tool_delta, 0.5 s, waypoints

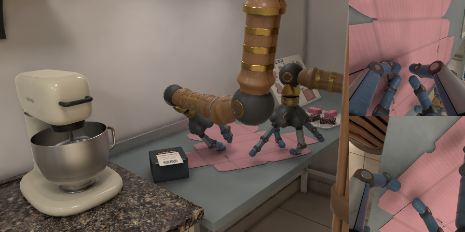R 379 472 1072, -2 100 5, -27 -5 96, 40, tips 0 -30 163, 144 0 160, 0 30 163, -146 0 158. L 163 456 1177, 65 75 13, 38 -47 79, 27, tips 0 20 179, 27 -5 181, 6 -26 181, -20 0 179. Base. Camera 1351, -2 27 96, 100 8 0

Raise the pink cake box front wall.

R501501501500500500501t500500500i503500497m500500500r500500500 L506511497511510500538t500504500i532496505m514467505r495500500 B500500500
